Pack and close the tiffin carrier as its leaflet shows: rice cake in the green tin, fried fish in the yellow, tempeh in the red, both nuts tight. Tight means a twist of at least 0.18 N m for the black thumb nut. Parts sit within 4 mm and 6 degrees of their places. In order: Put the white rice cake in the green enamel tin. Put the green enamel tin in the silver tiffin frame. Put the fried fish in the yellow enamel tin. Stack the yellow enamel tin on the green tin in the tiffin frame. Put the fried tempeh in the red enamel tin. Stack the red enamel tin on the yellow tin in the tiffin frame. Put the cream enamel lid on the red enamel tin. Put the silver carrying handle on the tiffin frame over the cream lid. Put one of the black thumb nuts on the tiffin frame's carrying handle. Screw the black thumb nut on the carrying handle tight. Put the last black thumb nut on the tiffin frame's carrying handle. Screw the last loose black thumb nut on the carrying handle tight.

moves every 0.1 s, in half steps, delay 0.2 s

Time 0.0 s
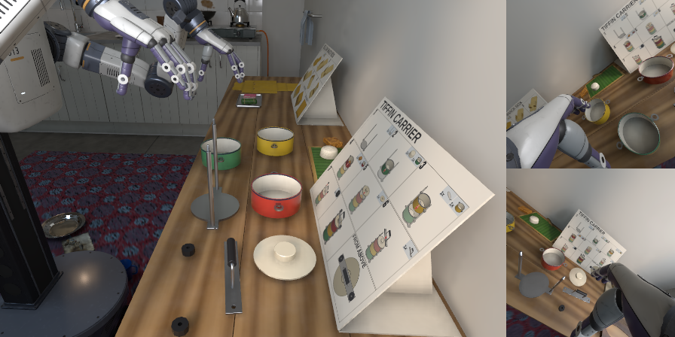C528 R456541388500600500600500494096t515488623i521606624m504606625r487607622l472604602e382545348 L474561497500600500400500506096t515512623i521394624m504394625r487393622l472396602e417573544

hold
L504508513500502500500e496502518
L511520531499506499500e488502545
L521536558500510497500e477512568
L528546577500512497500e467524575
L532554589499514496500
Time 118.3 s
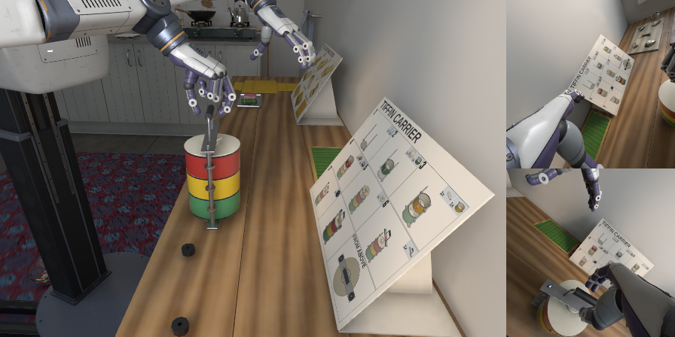C528 R474560420501600500600499499038t515521624i524573626m507573626r490541561l478540555e406512349 L513545463500600500425500566096t515535608i521372608m504372609r488371606l469376585e470498559

Rr500500502
R500498500
R500480500r500500502l500500501
R499456499
R497452472500504500500
R493464436500508500500
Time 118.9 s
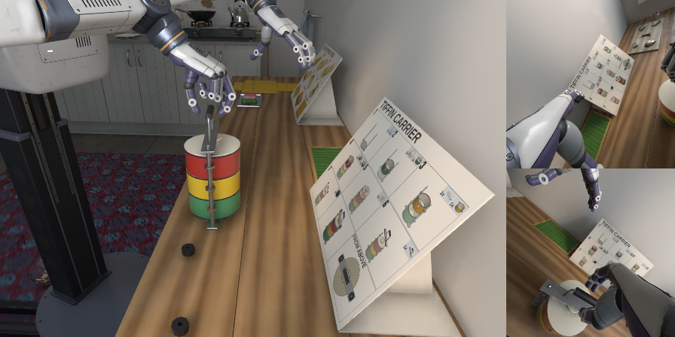C528 R474559420501600500600499499038t515520624i524573626m507573626r490541565l479539559e406512349 L513545463500600500425500566096t515535608i521372608m504372609r488371606l469376585e470498559

R489498407500510500500
R488526397500508500500
R489548392500508500500
R494556394500510500500
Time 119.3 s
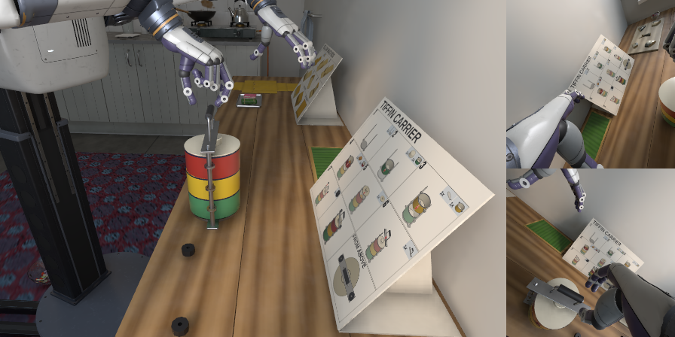C528 R473552411501600500600499495038t515520624i524573626m507573626r490541565l479539559e399509344 L513545463500600500425500566096t515535608i521372608m504372609r488371606l469376585e470498559

R497558397500510500500
R496560402499510501500
R496564402500510500500
R495568404500510500500
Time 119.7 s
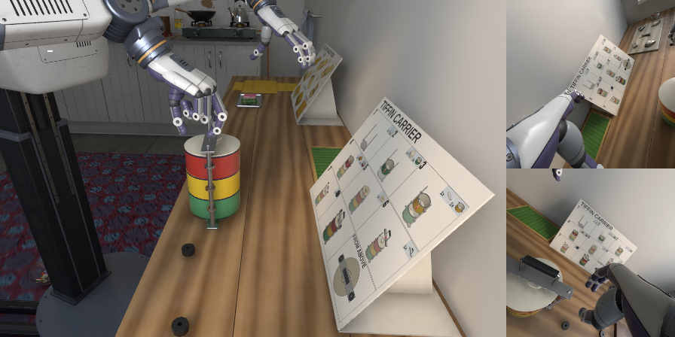C528 R472562391501600500599499489038t515520624i524573626m507573626r490541565l479539559e385514336 L513545463500600500425500566096t515535608i521372608m504372609r488371606l469376585e470498559

R495570404500510500500
R494570405500510500500
R495570404500510500500
R496570405499510499500
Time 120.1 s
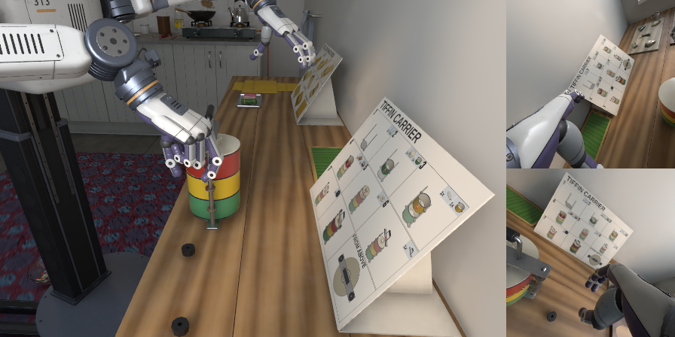C528 R471573375500600500599500483038t515520624i524573626m507573626r490541565l479539559e375519333 L513545463500600500425500566096t515535608i521372608m504372609r488371606l469376585e470498559

R496574405499510499500
R494576408500510500500
R492578412500508500500e486516500
R491580416500508500500
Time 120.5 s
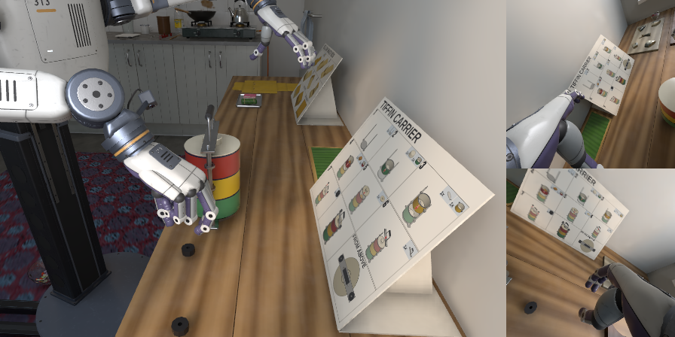C528 R470588354500600500597500476038t515520624i524573626m507573626r490541565l479539559e369524332 L513545463500600500425500566096t515535608i521372608m504372609r488371606l469376585e470498559

R492574429499508499500
R495564449499508499500
R499542470
R500524486
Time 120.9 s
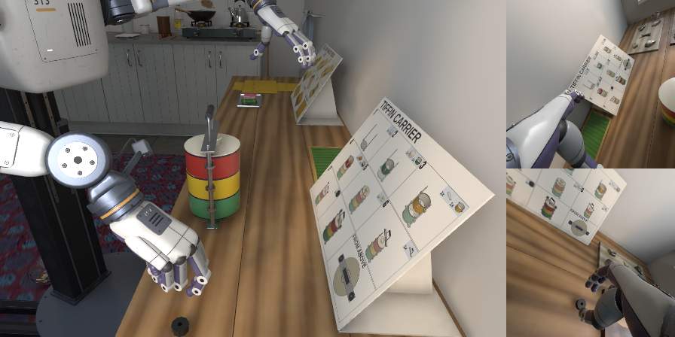C528 R468603339500600500596500471038t515520624i524573626m507573626r490541565l479539559e367527332 L513545463500600500425500566096t515535608i521372608m504372609r488371606l469376585e470497559

hold
hold
hold
hold
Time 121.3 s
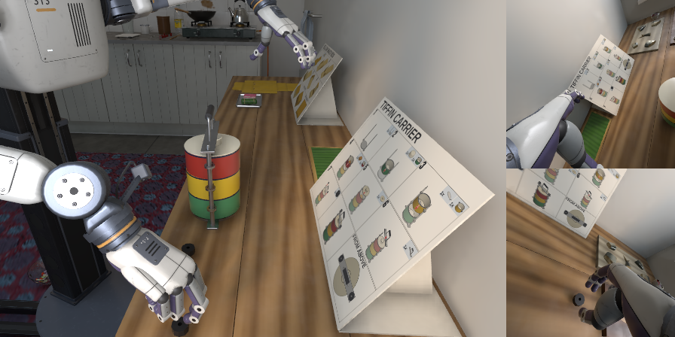C528 R468609334500600500595499469038t515520624i524573626m507573626r490541565l479539559e368530333 L513545463500600500425500566096t515535608i521372608m504372609r488371606l469376585e470497559

Rt500495501i499507501m499492495
Rt500483501i496519501m498481482
Rt500476500i495526499m499473464
Rt500476498i494521498m501481459
Rt501483497i495513497m501492474
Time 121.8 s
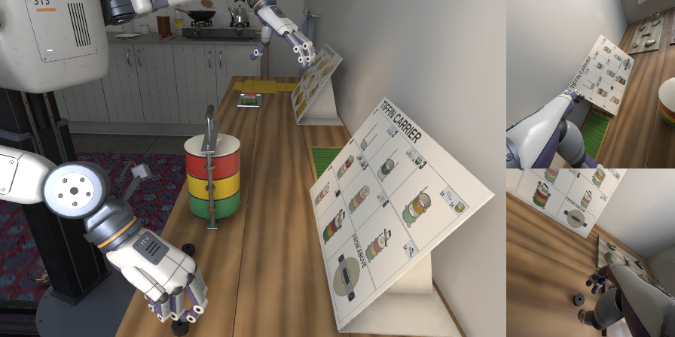C528 R468608335500600499595499469044t515514626i523582627m505562618r490541565l479539559e368530333 L513545463500600500425500566096t515535608i521372608m504372609r488371606l469376585e470497559

Rt500491498m501500487
Rm500500495
hold
hold
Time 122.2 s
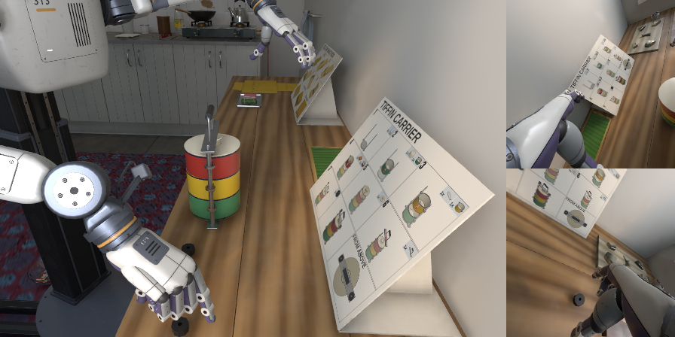C528 R468608335500600499595499469071t515489623i516604624m506544578r490541565l479539559e368530333 L513545463500600500425500566096t515535608i521372608m504372609r488371606l469376585e470497559

R503522500t500503501i499495501m500500499
R503542500t500512501i499483501
R501554501t500511501i499484501
R501548499500502500500t500512500i500487500
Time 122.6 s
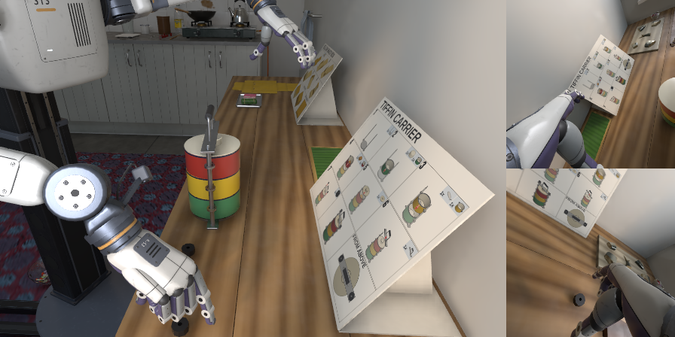C528 R468611335500600499595499469068t515490624i515601625m506544574r490541565l479539559e368530333 L513545463500600500425500566096t515535608i521372608m504372609r488371606l469376585e470497559

R500532500t500511500i500487500
Rt500512500i500487500
Rt500512500i500495500
Rt500511500i500496500
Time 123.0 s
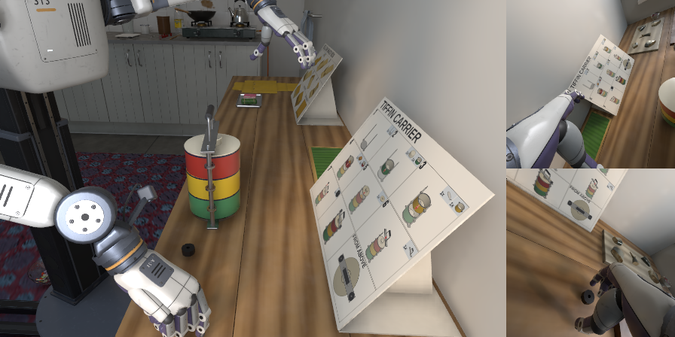C528 R468619335500600500595500468041t515506624i515580625m506544574r490541565l479539559e370535334 L513545463500600500425500566096t515535608i521372608m504372609r488371606l469376585e470497559

Rt501502500i501495500
Rt500502500i500498500
Rt500502500i500497500
Rt500508499i500492499m500500497r500500498l500501498
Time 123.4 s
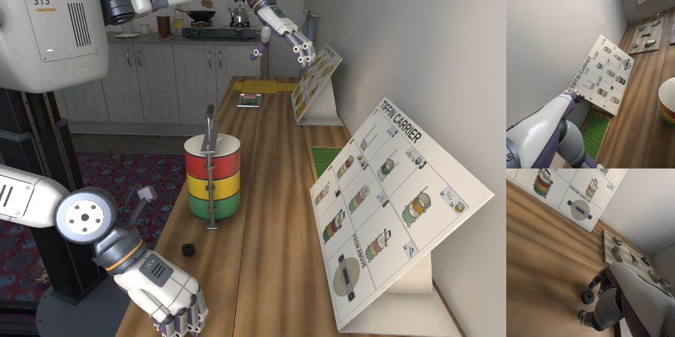C528 R468618335500600500595500468028t515516624i515574625m506544574r490541565l479539559e370535334 L513545463500600500425500566096t515535608i521372608m504372609r488371606l469376585e470497559

Rt500505500i500495500m500500501r500499501l500501500
Rt500504500i500496500m500500501l500500501
Rt500503500i500497500
Rt500504500i500496500
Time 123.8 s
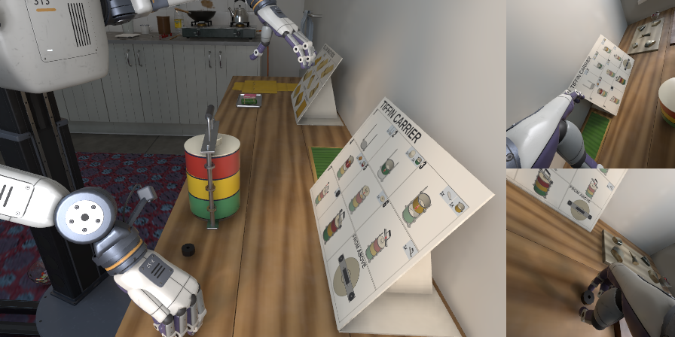C528 R468618335500600500595500468019t515522624i515569625m506543573r490540565l479540559e370535334 L513545463500600500425500566096t515535608i521372608m504372609r488371606l469376585e470497559

Rt500504500i500496500
R501500501t500504500i500496500
Rt499500500i500499500
Rt500504499i500496499m500500499r500501499l500500499
Rt501509498i501491498m500500497r500500497l501500497
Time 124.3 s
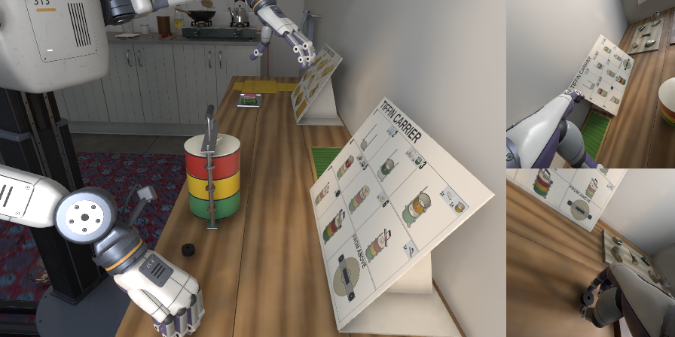C528 R468618335500600500595500468014t515526624i515565626m506543574r490540566l478539560e370535334 L513545463500600500425500566096t515535608i521372608m504372609r488371606l469376585e470497559

Rt501511497i501489497
Rm500500497r500500497l501501497
Rt501512498i502489497m500500497r500500497l501500497
Rm500500497r500500497l500500498
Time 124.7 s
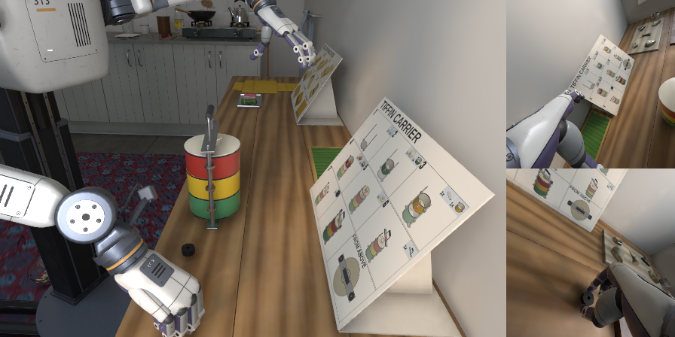C528 R468618335500600500595500468012t515527624i515564625m506543571r491540564l479539557e370535334 L513545463500600500425500566096t515535608i521372608m504372609r488371606l469376585e470497559

Rm500500497r500500497l500500498
Rt501511497m500500497r500500497l500500498
hold
Rm500500497r499501498l500501498
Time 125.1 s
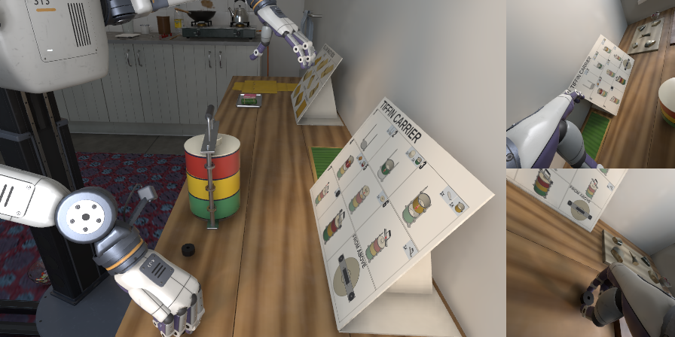C528 R468618335500600500595500468012t515527624i516564625m506544568r491540560l479539554e370535334 L513545463500600500425500566096t515535608i521372608m504372609r488371606l469376585e470497559

hold
hold
R500484503500498500500m500501499r500501499l500501499
R500458508500494500500
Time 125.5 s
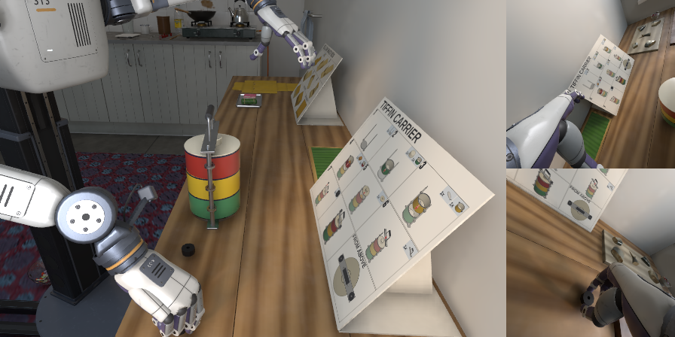C528 R468618335500600500595500468012t515527624i516564625m506544564r490540558l479540552e370535334 L513545463500600500425500566096t515535608i521372608m504372609r488371606l469376585e470497559

R504428527500488500500
R508412551500480500500t502511498m500501499r500501499
R512406572500474500500
R514410579500470500500
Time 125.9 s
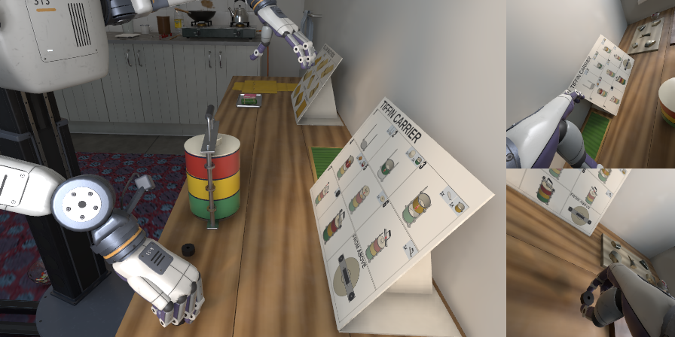C528 R469612336500600500596500472012t515527624i516564625m506544563r490541557l478541551e369532333 L513545463500600500425500566096t515535608i521372608m504372609r488371606l469376585e470497559

R516414585501470501500
R515416586501470501500e521464499
R516420591501470501500e527464502
R516424591500470500500
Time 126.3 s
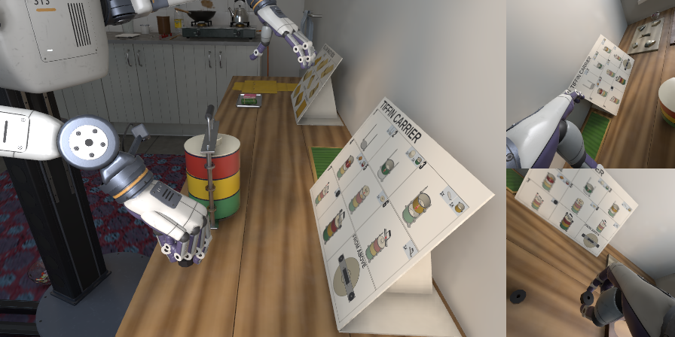C528 R471595351501600499599499489013t515527625i516564625m506545562r490542556l478541551e369525332 L513545463500600500425500566096t515535608i521372608m504372609r488371606l469376585e470497559

R516426593500470500500
R518428595500470500500
R516428596501470501500
R515430598501470501500
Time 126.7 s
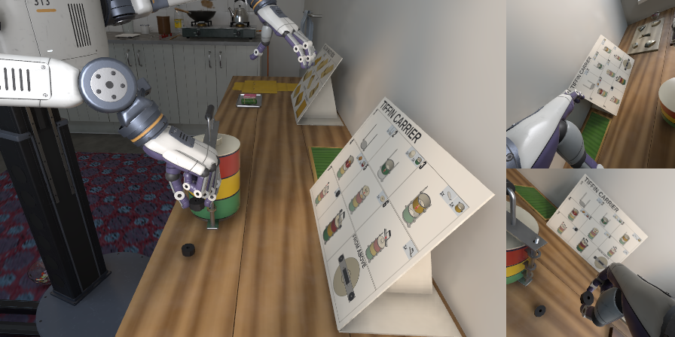C528 R474582366501600499600499506013t515527625i516564625m506545562r490542556l478541551e375519333 L513545463500600500425500566096t515535608i521372608m504372609r488371606l469376585e470497559

R515436603501472501500t503511497i501489497r500501500
R518446606500472500500
R516466599500474500500
R515494581500478500500
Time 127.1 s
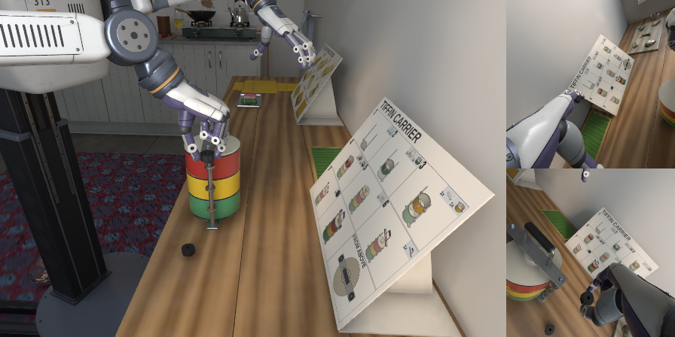C528 R477567386500600500596500528013t515527624i516564625m506545562r490542556l478541551e384515336 L513545463500600500425500566096t515535608i521372608m504372609r488371606l469376585e470497559

R511514551501484501500
R505516525
R501510504
Re499496499
